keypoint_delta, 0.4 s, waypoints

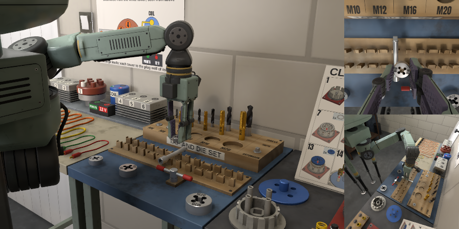R 17 320 863, 0 100 -1, 79 0 -61, 28. Base. Camera 416, 0 30 95, 100 -1 0

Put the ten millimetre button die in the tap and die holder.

R510501627508499497493500509 B500500500
